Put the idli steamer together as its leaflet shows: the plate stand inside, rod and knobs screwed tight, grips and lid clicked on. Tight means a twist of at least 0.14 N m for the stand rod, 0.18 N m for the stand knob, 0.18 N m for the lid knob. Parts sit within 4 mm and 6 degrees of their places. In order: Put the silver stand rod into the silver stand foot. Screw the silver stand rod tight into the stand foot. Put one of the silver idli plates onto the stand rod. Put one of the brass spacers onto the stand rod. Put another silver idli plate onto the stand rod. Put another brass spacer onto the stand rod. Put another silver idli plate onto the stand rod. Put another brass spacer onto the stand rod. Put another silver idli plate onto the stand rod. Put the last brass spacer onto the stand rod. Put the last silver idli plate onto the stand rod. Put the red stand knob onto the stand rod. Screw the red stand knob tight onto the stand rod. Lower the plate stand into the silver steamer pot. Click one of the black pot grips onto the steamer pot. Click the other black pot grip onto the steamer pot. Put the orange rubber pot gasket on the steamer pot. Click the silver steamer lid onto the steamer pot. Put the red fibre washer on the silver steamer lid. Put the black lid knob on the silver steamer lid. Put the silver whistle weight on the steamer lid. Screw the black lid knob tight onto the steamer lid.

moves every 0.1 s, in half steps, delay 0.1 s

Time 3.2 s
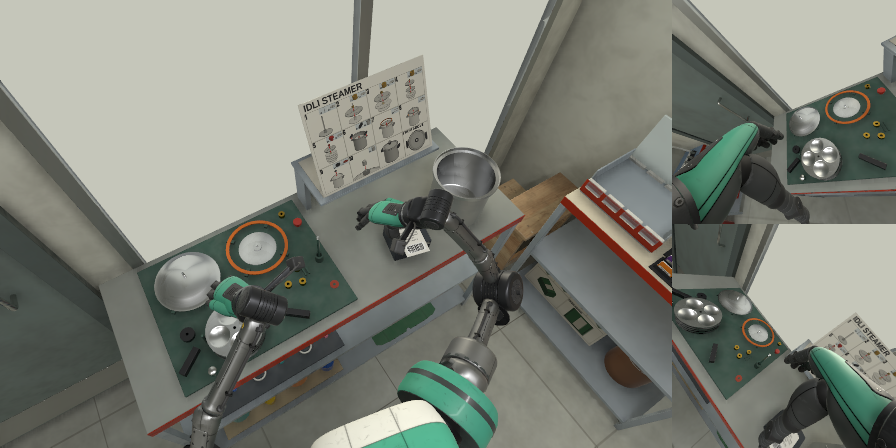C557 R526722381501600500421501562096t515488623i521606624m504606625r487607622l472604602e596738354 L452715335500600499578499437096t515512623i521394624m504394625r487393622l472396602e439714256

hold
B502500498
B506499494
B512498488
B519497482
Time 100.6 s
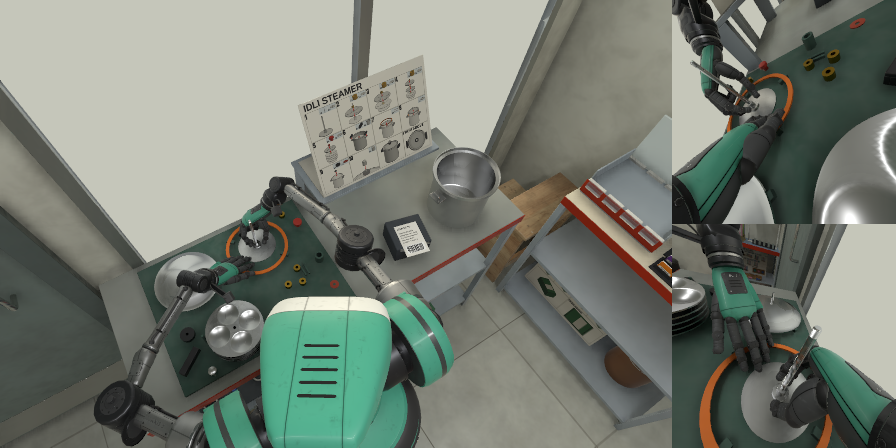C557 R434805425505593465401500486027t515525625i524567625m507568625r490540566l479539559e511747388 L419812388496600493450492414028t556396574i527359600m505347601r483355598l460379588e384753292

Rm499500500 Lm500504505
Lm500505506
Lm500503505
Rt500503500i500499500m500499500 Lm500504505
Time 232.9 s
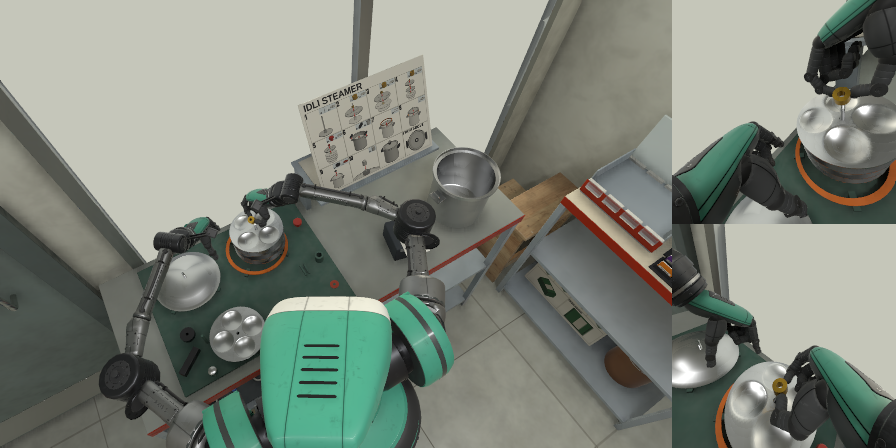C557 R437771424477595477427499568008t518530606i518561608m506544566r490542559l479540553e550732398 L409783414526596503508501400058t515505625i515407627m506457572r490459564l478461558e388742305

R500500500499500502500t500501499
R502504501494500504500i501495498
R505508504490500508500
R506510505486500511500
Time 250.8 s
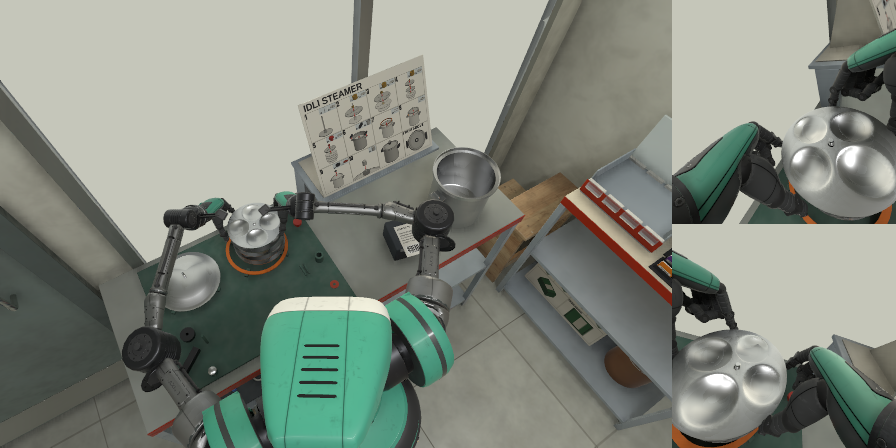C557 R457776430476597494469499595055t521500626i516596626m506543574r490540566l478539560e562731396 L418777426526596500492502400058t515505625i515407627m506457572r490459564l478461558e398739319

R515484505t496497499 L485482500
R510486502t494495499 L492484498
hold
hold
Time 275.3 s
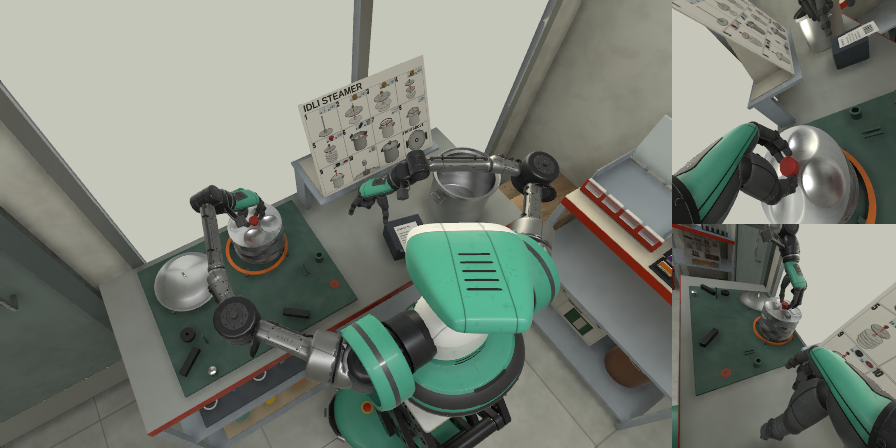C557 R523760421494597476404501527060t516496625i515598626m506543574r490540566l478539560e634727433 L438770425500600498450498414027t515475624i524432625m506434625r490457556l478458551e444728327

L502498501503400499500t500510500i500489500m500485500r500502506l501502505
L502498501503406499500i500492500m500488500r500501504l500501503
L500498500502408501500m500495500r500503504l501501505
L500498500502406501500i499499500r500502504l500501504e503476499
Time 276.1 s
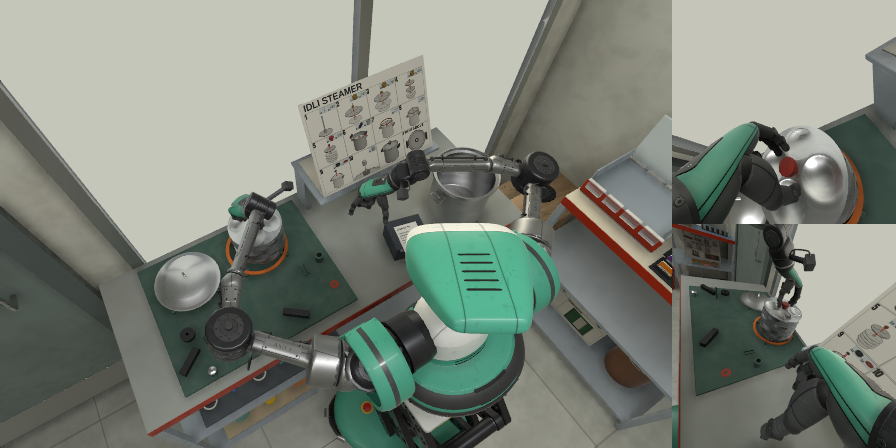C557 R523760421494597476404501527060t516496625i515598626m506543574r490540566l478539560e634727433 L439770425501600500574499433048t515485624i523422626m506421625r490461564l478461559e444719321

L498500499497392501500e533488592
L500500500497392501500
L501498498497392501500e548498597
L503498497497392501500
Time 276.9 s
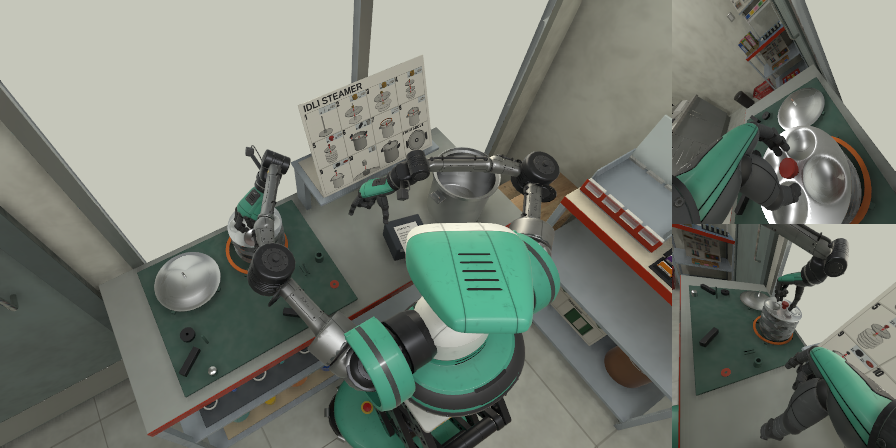C557 R523761421494597476404501527060t516496625i515598626m506543574r490540566l478539560e634727433 L438770425501600499568500573048t515485624i523422626m506421625r490460566l479461559e465717359

hold
L501500498500500500500
L500500500
hold
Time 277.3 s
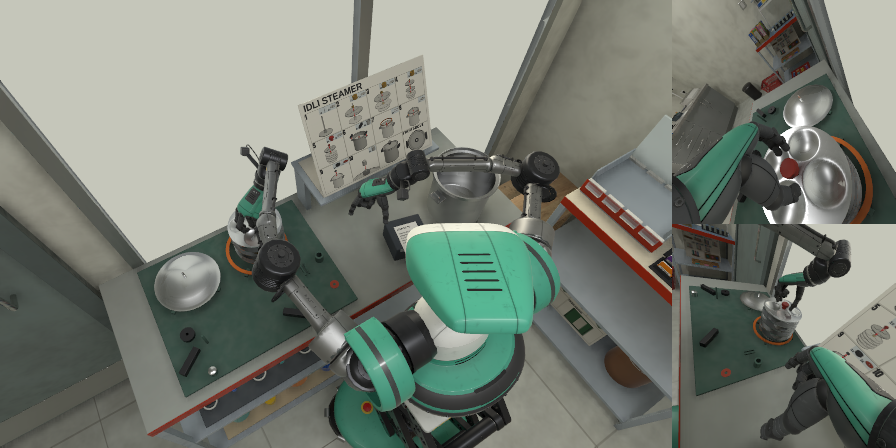C557 R523760421494597476404501527060t516496625i515598626m506543574r490540566l478539560e634727433 L438770424501600499567500574048t515485624i523422626m506421625r490460566l479461559e466717360

hold
hold
L502498501t500494500i500506500m500506500
L503498503501502503500t500489500i500511500m500511500
Lt500488500i500512500m500512500
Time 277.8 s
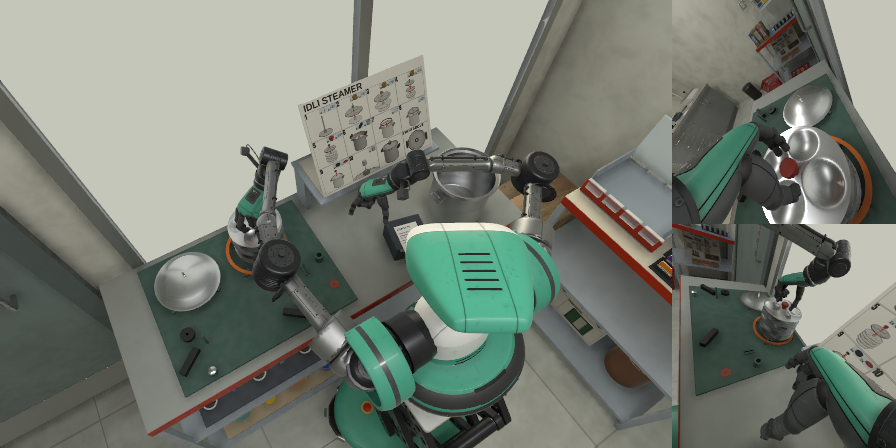C557 R523760421494597476404501527060t516496625i515598626m506543574r490540566l478539560e634727433 L439770425501600499567500574042t515482624i523425626m506425625r490460566l479461559e466717360

L500498500502502501500t500489500i500506500m500507500
L500500500500508500500t500497500i500505500m500505500
L500500500500520500500t500495499i500505499m500504499
L498502499500556500500t502478492i499513496m499511495r500500498l500500498
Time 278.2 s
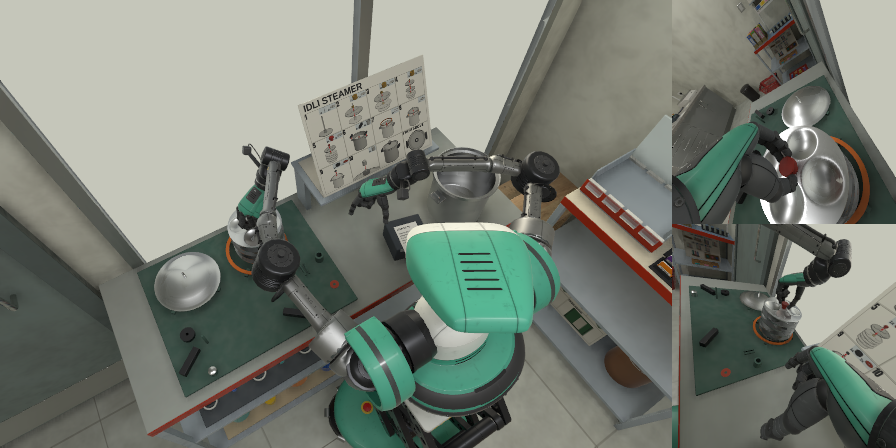C557 R523760421494597476404501527060t516496625i515598626m506543574r490540566l478539560e634727433 L439770425500600499571501571024t515473625i524434626m506434626r490460566l479461559e465716359

L498502499500594500500t504463483i497520492m499518491r500500497e445470424
L498500499500614500500t504463482r500500497l501500497
L498500499500618500500t504462482i497521492m500519492r500500497e445482400
L498500499501618498500t504463483r500500497l501500498
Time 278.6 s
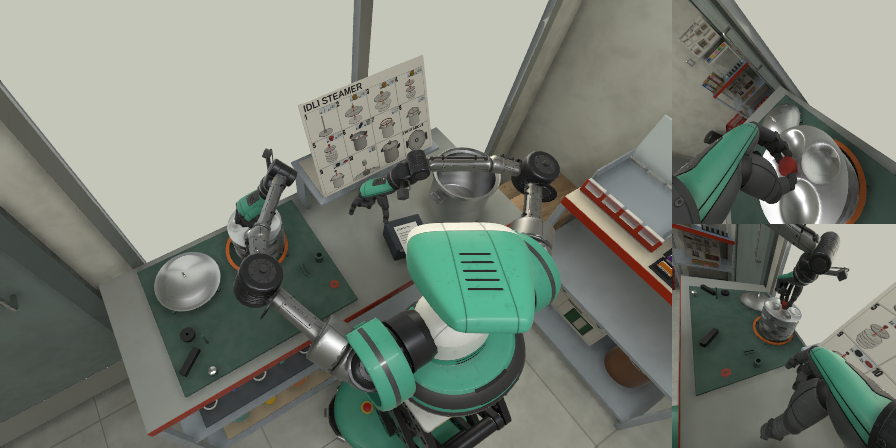C557 R523760421494597476404500527060t516496625i515598626m506543574r490540566l478539560e634727433 L439770425500600499599500510020t516471624i523435625m506436624r490460563l479461557e453711341

L498500499499618497500t503466485i498519493m499517493r500500497l500500498
L500500500500618500500t503469487i497517494m499515493r500500497l500500498e465520407
L500502500501618498500t502474491i497514496m499512495l500500498
L498500499501608498500t502478492i498512496m500510496r500499497l500499498
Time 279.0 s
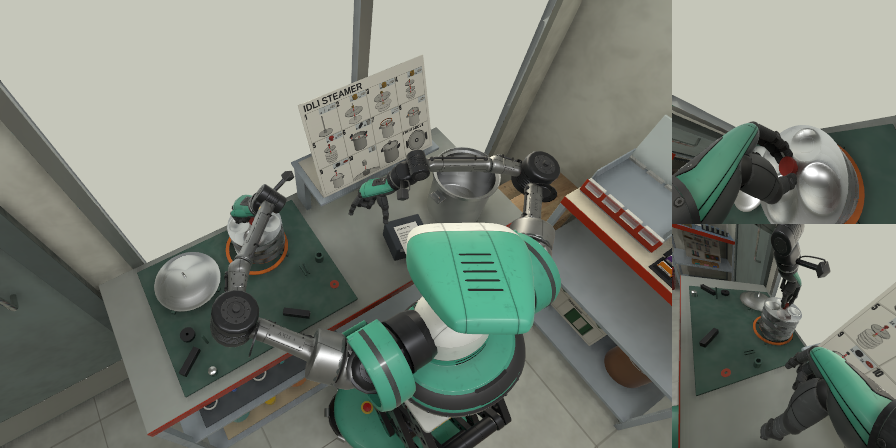C557 R523761421494597476404501527060t516496625i515598626m506543574r490540566l478539560e634727433 L439770425500600498572499430020t516471624i524436625m506436625r490460559l479461554e445715321

L497500501503596499500t501480494i498511497l500499498e488524464
L497502501503592499500t501483495i498510497m500508497
L497502501501590498500t501482494r499499499l500499499
L497500501499590497500t501480494i499511497m500509497
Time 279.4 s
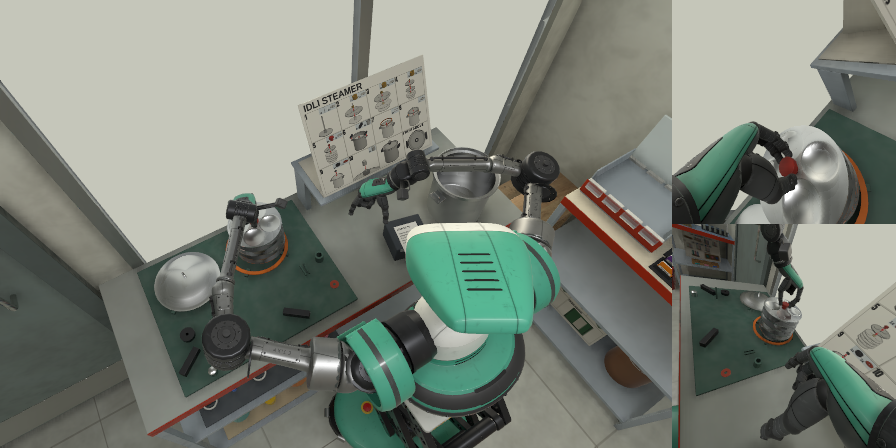C557 R523760421494597476404500527060t516496625i515598626m506543574r490540566l478539560e634727433 L438770425499600499508499400021t516472624i523435625m506436625r491459557l479459552e443720317

L497500501499598497500t501477492i499513496m500510496r499498499l500499499e504550550
L497502501499606497500t501474490i498515495m500512495
L497502501499604497500
L497502501501594498500t501475491i497514495
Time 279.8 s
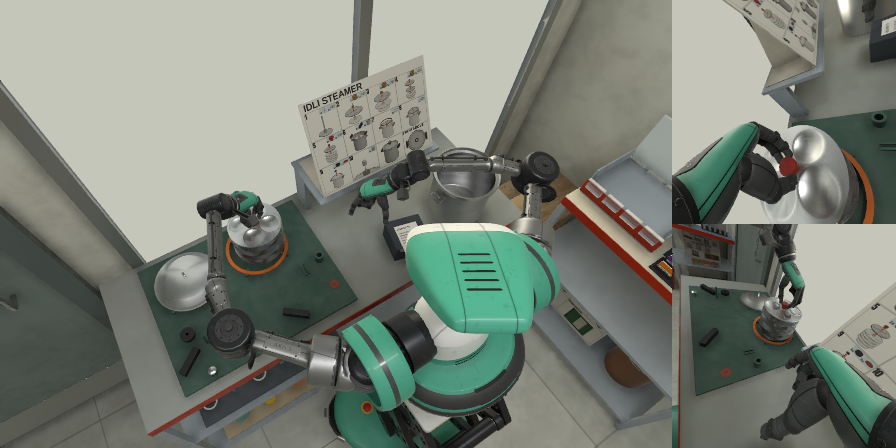C557 R523761421494597476404501527060t516496625i515598626m506543574r490540566l478539560e634727433 L438770425499600499448499415021t516472624i524436625m506436625r490458556l478458551e444727326

L500502500499584497500
L503502499499554497500
L504502500498522499500t501477492i498513496m499511496
hold
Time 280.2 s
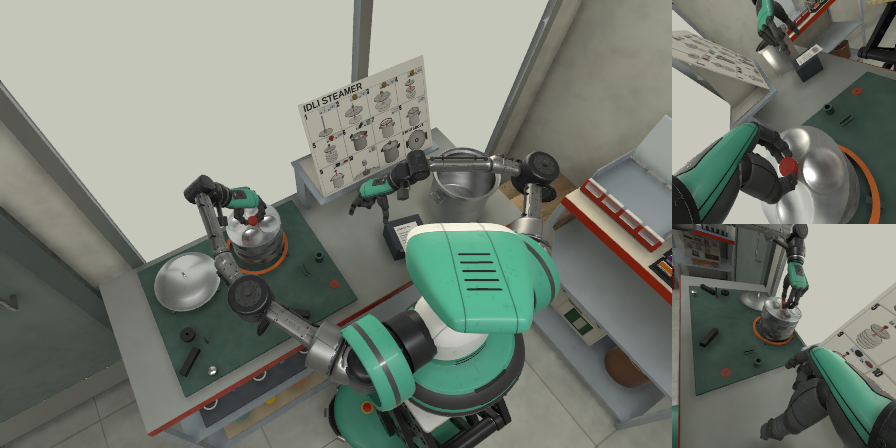C557 R523761421494597476404501527060t516496625i515598626m506543574r490540566l478539560e634727433 L438770425500600501409501458021t516472624i524436625m506436625r490457556l478458551e453728346

Li498512496m500509496
Lt500478492
Lt501478493
Lt501477492
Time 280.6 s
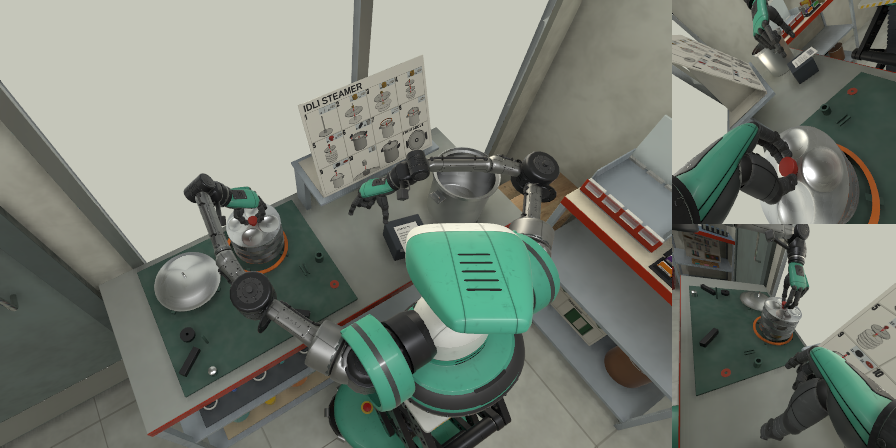C557 R523760421494597476404501527060t516496625i515598626m506543574r490540566l478539560e634727433 L438770425500600500409500459021t516472624i523436625m506436625r490457556l478458551e453728347

L500500500t501474491i498513496m500510496
Lt501473491m500511496
Li498514496
Lt501478493i499511497m500509497
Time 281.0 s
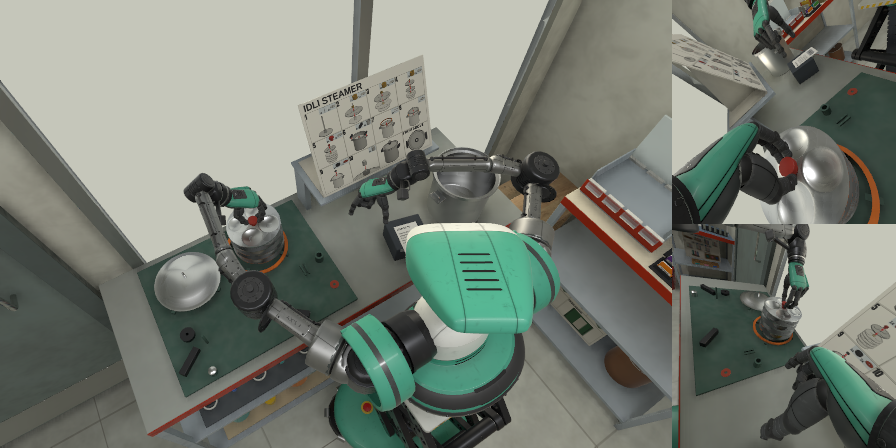C557 R523760421494597476404501527060t516496625i515598626m506543574r490540566l478539560e634727433 L438770425500600500409500459021t516472624i523436625m507436625r490457556l478458551e453728347

Lt500492498i499504499m500504499
L502500501498496499500t500501500i500499500m500500499
L500498500498466499500t500501500m500499500
L501500498500432500500t500501500i500498500m500498500e452500403
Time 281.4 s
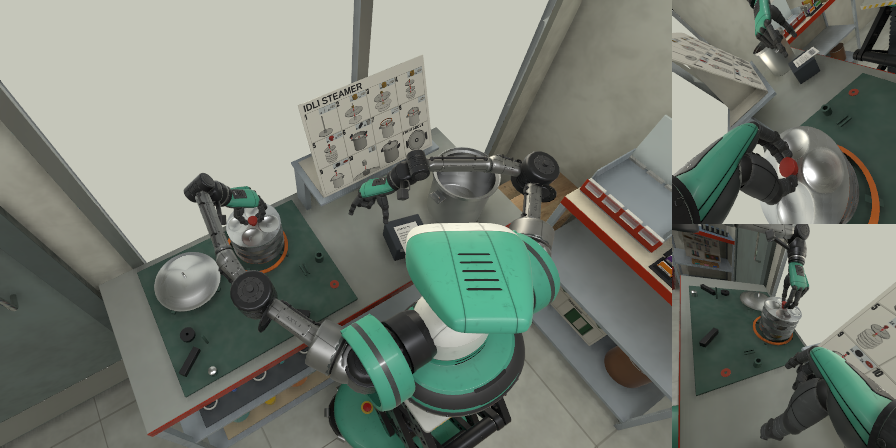C557 R523761421494597476404501527060t516496625i515598626m506543574r490540566l478539560e634727433 L438770426500600499410500455024t515475624i524435625m507436625r490457556l478458551e453728347

L500498496502412501500t500501500i500497500m500497500
L500498496503400499500t501504500i500495500m500495500r500500501l500500501
L501498498503396499500t500509500i500490500m500489500r500500503l500502504e477482410
L503498499503400499500t500509500i500490500m500490500r500501503l500501503
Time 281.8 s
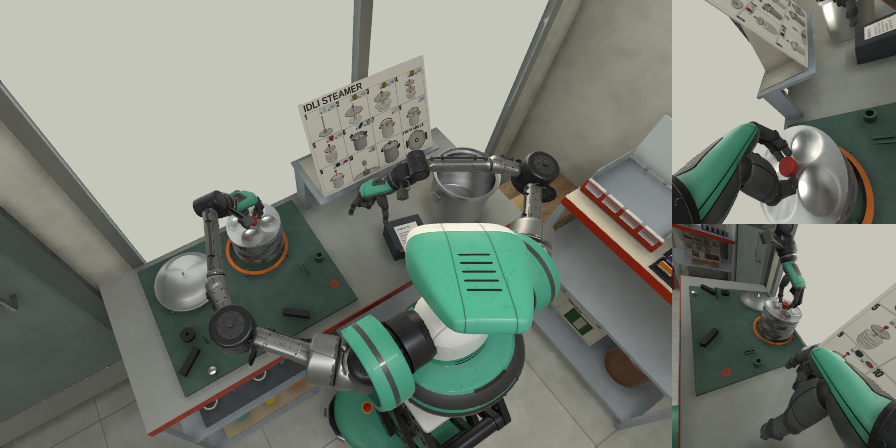C557 R523760421494597476404501527060t516496625i515598626m506543574r490540566l478539560e634727433 L438770425500600498465499406035t515479624i524429626m507429625r490458557l478459552e444727322

L502498501502406501500r500502506l501502505
L500500500502406501500t500502500l501500503
L500498500502406501500r500500504l500500503
L502498501500402500500r500500502l500500502e506474520
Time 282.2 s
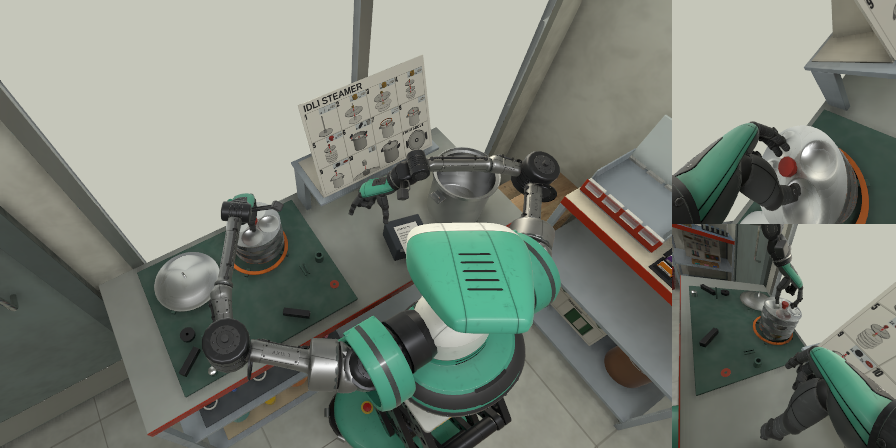C557 R523761421494597476404501527060t516496625i515598626m506543574r490540566l478539560e634727433 L438770425501600500533499406047t515485624i524422626m507422625r490459563l478460557e443722317

L502498501500396500500r500500502
L499498502499392502500r500500502l501500501
L499498502499392502500r500500502l501500501e524480581
L498500499497392501500
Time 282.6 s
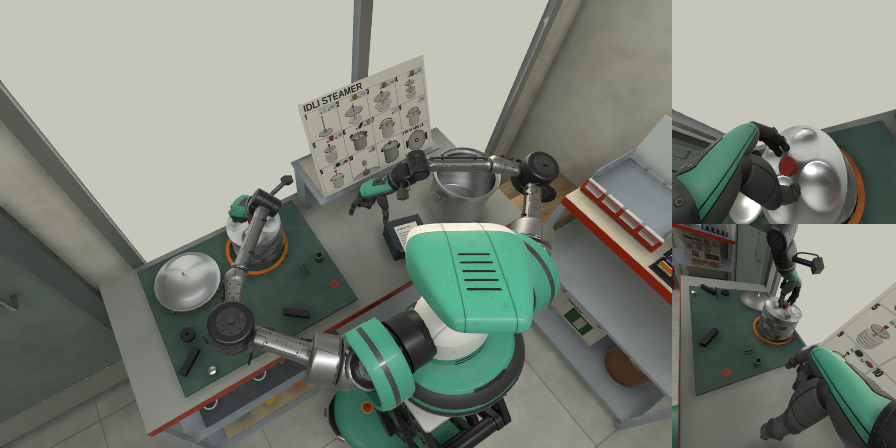C557 R523760421494597476404501527060t516496625i515598626m506543574r490540566l478539560e634727433 L438770425501600500585499447047t515485624i524422626m507422625r490459565l478460558e445719324

L499498497497390501500e541488598
L501500498497390501500
L500498500497392501500
L503502499497392501500e565502593
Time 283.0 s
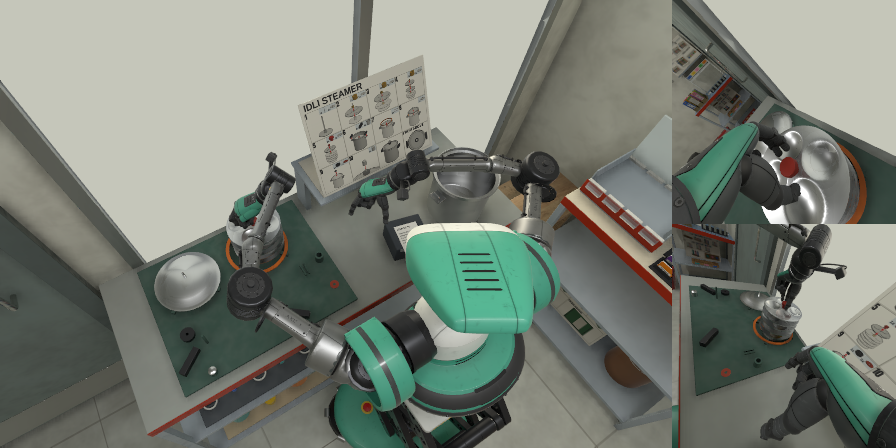C557 R523761421494597476404501527060t516496625i515598626m506543574r490540566l478539560e634727433 L437770425500600500595500533047t515485624i524422626m507422625r490459566l479460559e455718348

L503502497498396499500e573494591
L503494499500432500500
L503496499500474500500
hold
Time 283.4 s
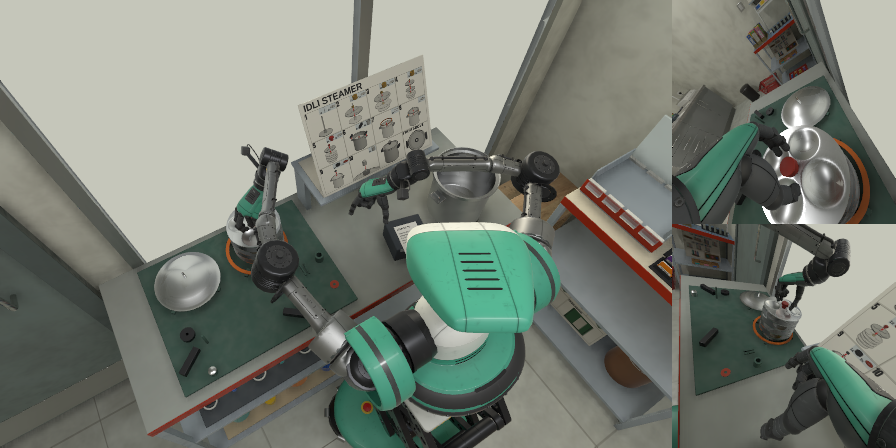C557 R523761421494597476404501527060t516496625i515598626m506543574r490540566l478539560e634727433 L438770425500600500567500574047t515485624i524422626m507422625r490459566l479460559e465717359

hold
hold
hold
hold
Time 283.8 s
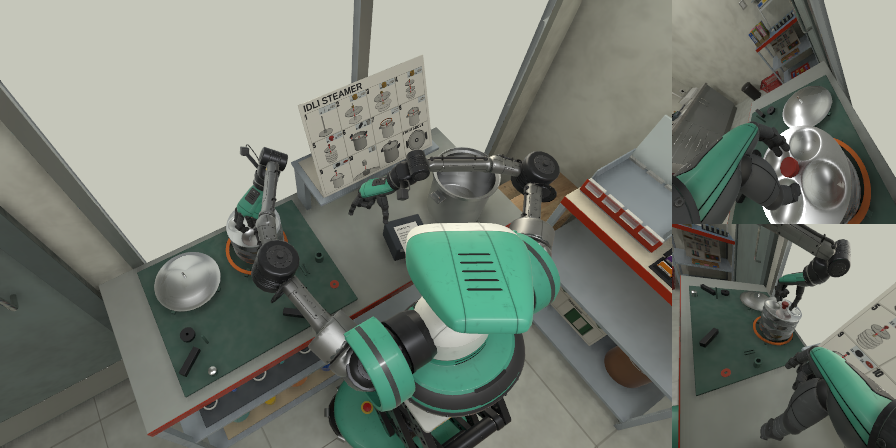C557 R523760421494597476404501527060t516496625i515598626m506543574r490540566l478539560e634727433 L438770425500600500567500574047t515485624i524422626m507422625r490459566l479460559e465717360

hold
L499500502498500499500t500495500i500505500m500504500
L498500504t500489500i500511500m500510500
L501500503498502499500t500488500i500512500m500511501
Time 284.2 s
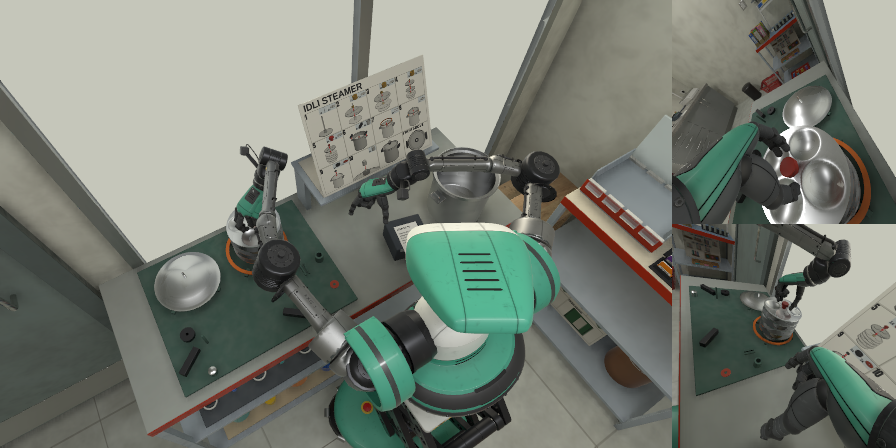C557 R523760421494597476404501527060t516496625i515598626m506543574r490540566l478539560e634727433 L438770425500600499567501574042t515482624i524425626m507424625r490459566l479460559e466717360

L500500500500504500500t500489500i500506500m500510500
L500500500500508500500t500497500i500506500m500505500
L498500499500520500500t500495499i499505499m500503499
L498500499500556500500t502477492i498513496m499511495r500500497l500500498e463478452
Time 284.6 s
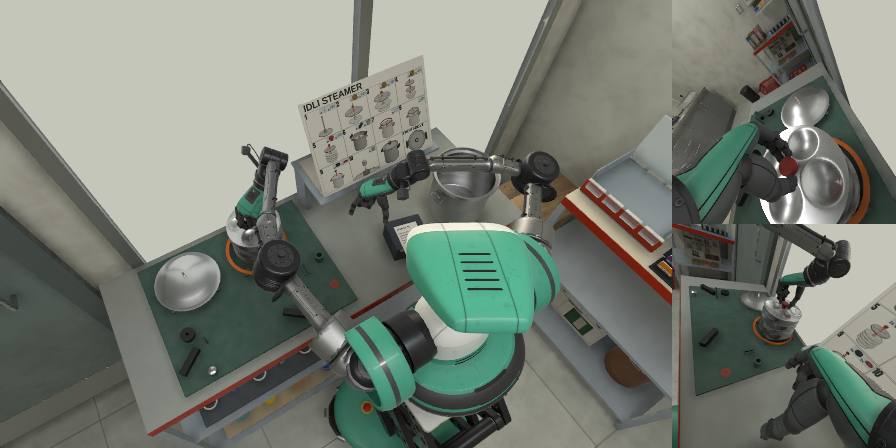C557 R523760421494597476404501527060t516496625i515598626m506543574r490540566l478539560e634727433 L438770425500600499570501571024t515473625i524434626m507434626r490459566l479460559e466717360

L498500499500594500500t504463483i497519492m499517491
L499500497501614498500t504463483m499517492r500500497l501500497e437470403
L501500498501618498500i497520493m499518493r500500497
L500500500503618499500l501499498
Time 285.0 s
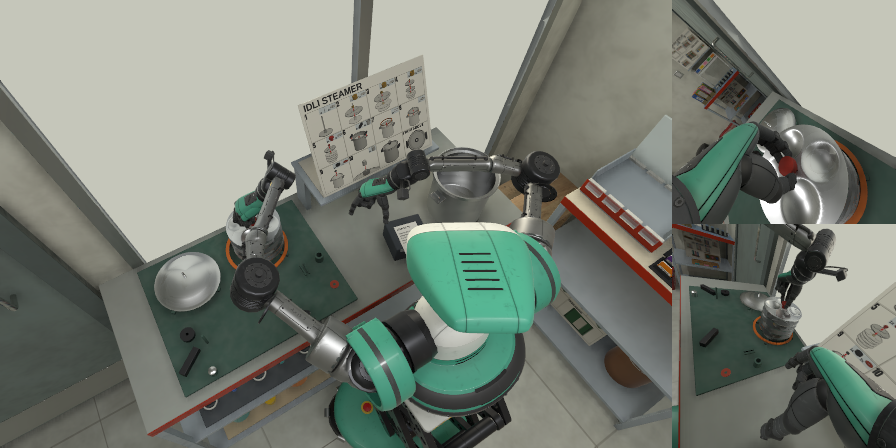C557 R523760421494597476404500527060t516496625i515598626m506543574r490540566l478539560e634727433 L438770425500600498599500510020t515471624i523435625m506435624r490460563l479460556e456712346

L500500500503618499500t503467485i498520493m500516493r500500497l500500498e457508397
L500500500501620498500t503471488i498518494m501515494l500500498
L500500500501618498500t502475490i498515495m501512495r500499497l500500498
L500500500503608499500t501478493i498513496m500511496l500499498
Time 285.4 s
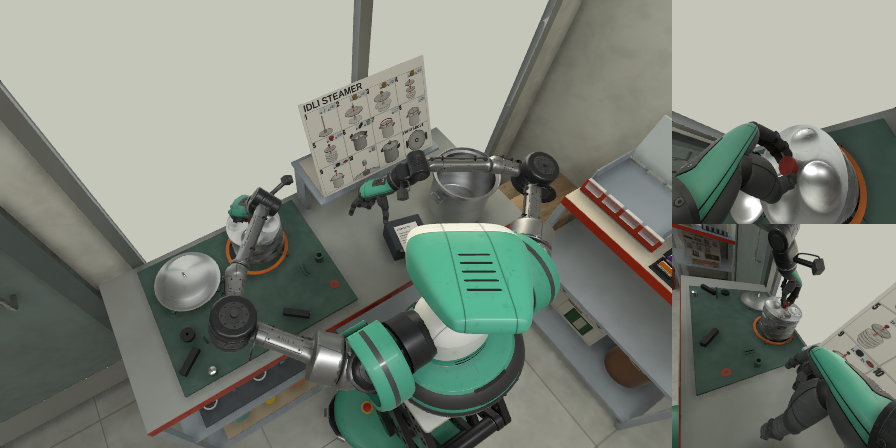C557 R523760421494597476404501527060t516496625i515598626m506543574r490540566l478539560e634727433 L438770425500600498564499423020t515471624i524435625m506436625r490459559l479460554e445716321

L500500500503596499500t501481494i499512497m500509497r500499497l500499498e489522466
L500500500501592498500t501483495i499511497m500508497
L500502500501590498500t501483495i498510497r500499498l500499499
L498500499501590498500t501484495i498509497m500507497l500499499
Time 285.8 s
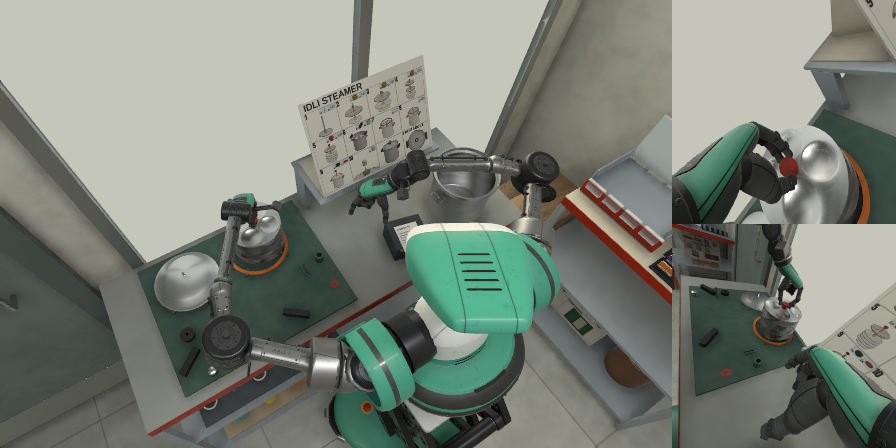C557 R523760421494597476404500527060t516496625i515598626m506543574r490540566l478539560e634727433 L438770425500600499500499400021t515472624i524435625m507436625r490458557l478459551e443721317

L496500500500598500500t501482494i498510497m499508497r500499499e504550550
L496502500500608500500t501479493i498512496m499509496
L498502499499604497500t501474491i498514496m499511496
L500500500499592497500t501472490i498515495m500512495
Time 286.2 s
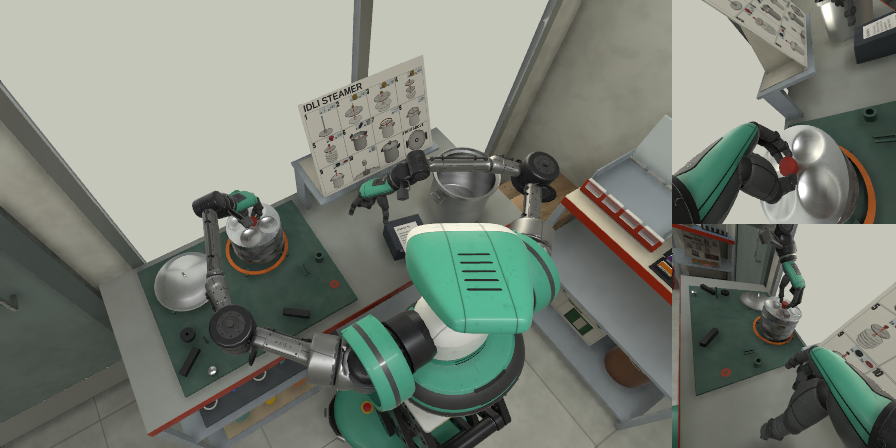C557 R523760421494597476404501527060t516496625i515598626m506543574r490540566l478539560e634727433 L437770425500600500432500426021t516472624i524435625m506436625r490458556l478458551e446729332

L499502502498582499500t501472489i498516495
L500502500500556500500t501473490i497515495
Lt501475491
Lt501476492i497513496m500511496
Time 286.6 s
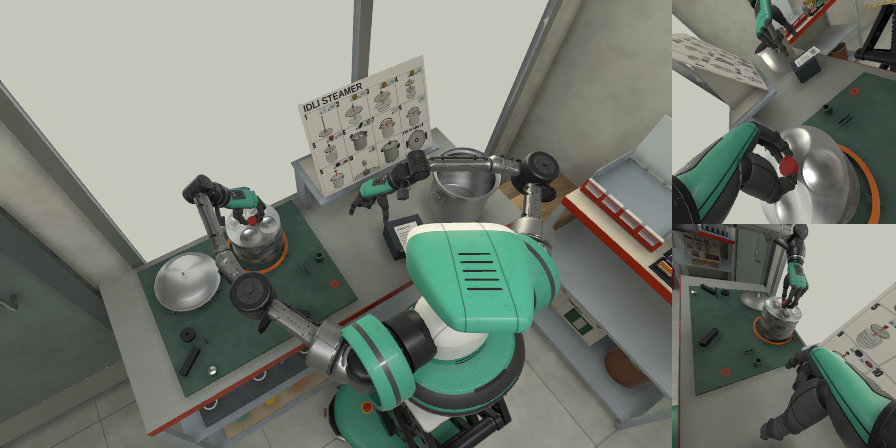C557 R523761421494597476404501527060t516496625i515598626m506543574r490540566l478539560e634727433 L437770425501600501409501458020t515471624i524435625m506436625r490458556l478458551e453729346

L500500500497500501500t501478492i498513496m500510496
L500500500t501479493i498512496m500509497
hold
Lt500480494
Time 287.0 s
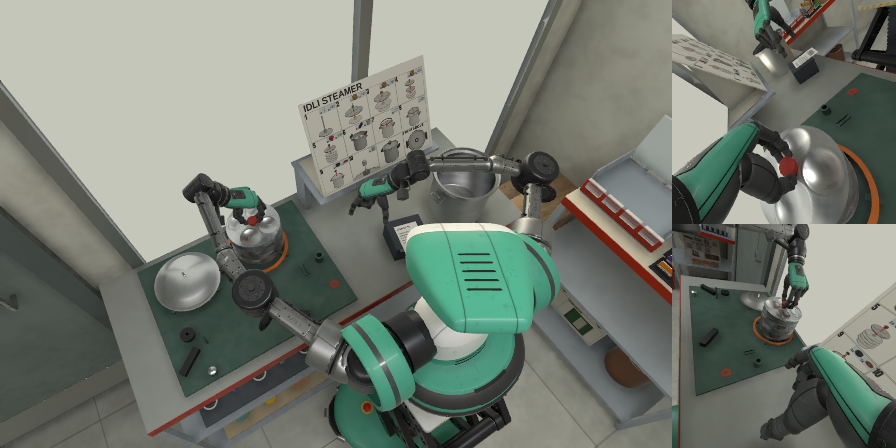C557 R523760421494597476404501527060t516496625i515598626m506543574r490540566l478539560e634727433 L437770425501600500409500459021t515472624i524435625m506436625r490458556l478458551e454728348

Li499511497
Lt500483495i499510497m500507497
Lt500493498i499504499m500503499
L500498500500498500500t501500500i499500500m500499500
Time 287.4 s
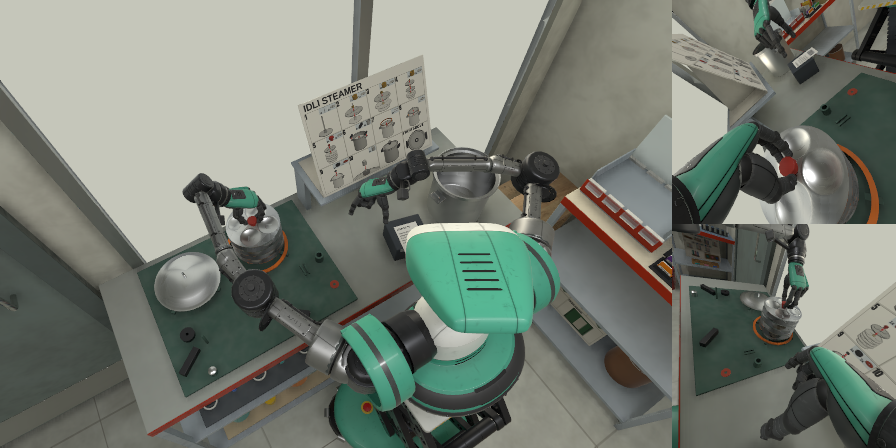C557 R523760421494597476404501527060t516496625i515598626m506543574r490540566l478539560e634727433 L437770425500600500409500459022t515472624i524435625m506435625r490458556l478458551e454728348

L500498500500472500500t500501500i499499500
L498498499500438500500t500501500i500498500m500498500e454500409
L498500495500416500500t500501500i500498500m500498500
L500498496500402500500t501504500i500496500m500496500
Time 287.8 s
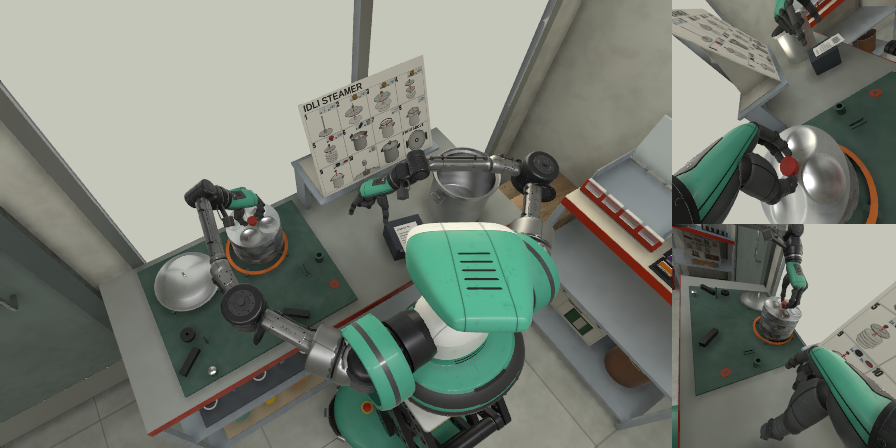C557 R523761421494597476404501527060t516496625i515598626m506543574r490540566l478539560e634727433 L437770425500600499431499428026t515474624i524432626m506433625r490458556l478458551e447728333

L501498498502398501500t500509500i500490500m500490500r500502503l500501501
L503498499503400499500t500510500i500488499m500488500r500502506l501502505e486478425
L503498499503404499500i500493500m500492500r500501505l500502504
L502498501502406501500t500503500i500498500m500498500r500500503l501501506
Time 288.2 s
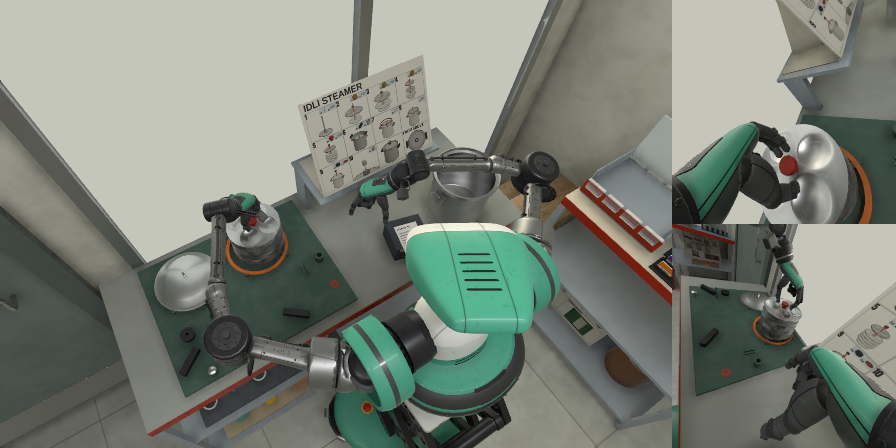C557 R523760421494597476404500527060t516496625i515598626m506543574r490540566l478539560e634727433 L437770425500600499496499400048t515484624i524421625m506421625r490459561l478460555e443725318

L502500501502406501500i500501500r500500502
L502498501500402500500r500500502l501501504e505476518
L502498501500398500500r500500502l500500502
L499498502499394502500r500500502l500500501
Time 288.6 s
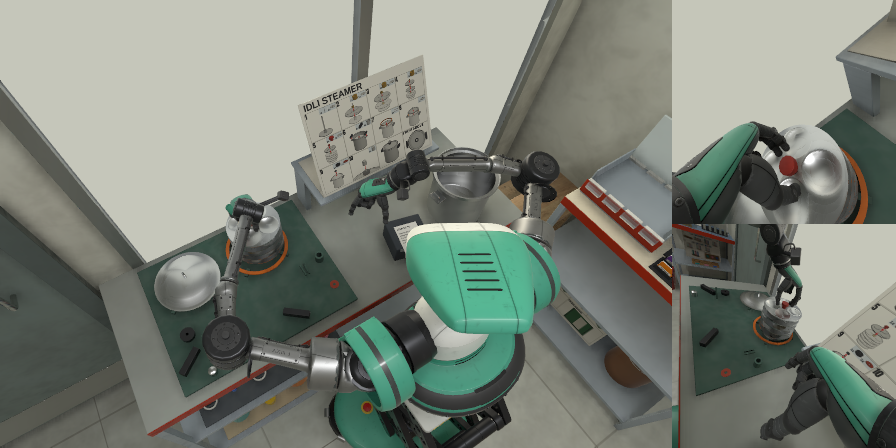C557 R523761421494597476404501527060t516496625i515598626m506543574r490540566l478539560e634727433 L437771425501600499562499422048t515485624i524422625m506422625r490459564l479461559e444720320

L499498502499392502500r500500502e522476576
L500498500497390501500
L498498499497390501500r500500501
L500500500497392501500e545498598
